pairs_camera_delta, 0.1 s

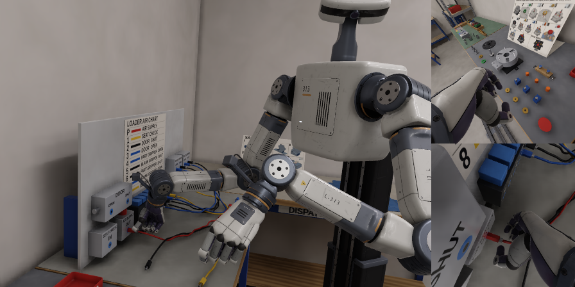R -276 321 1211, -51 84 -18, 17 30 94, 19, tips 17 23 106, 17 70 108, 6 44 74, -10 40 66, -22 40 58. L -9 236 701, -37 87 33, 51 -10 85, 18, tips 17 -24 106, 17 -70 107, 6 -44 74, -10 -40 66, -22 -39 60. Base. Camera 574, 7 -98 -16

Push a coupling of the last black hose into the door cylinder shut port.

R: position x=+0 y=-2 z=+1 grip=-1 thumb thumb_x=+0 thumb_y=+0 thumb_z=+0 index index_x=+0 index_y=+0 index_z=+0 middle middle_x=+0 middle_y=+0 middle_z=+0 ring ring_x=+0 ring_y=+0 ring_z=+0 little little_x=+0 little_y=+0 little_z=+0 | L: position x=+0 y=+0 z=+0 grip=+1 thumb thumb_x=+0 thumb_y=+1 thumb_z=+0 middle middle_x=+0 middle_y=+0 middle_z=+0 ring ring_x=+0 ring_y=+0 ring_z=+0 little little_x=+0 little_y=+0 little_z=+0 | base forward=+0 left=+0 turn_left=+0.0
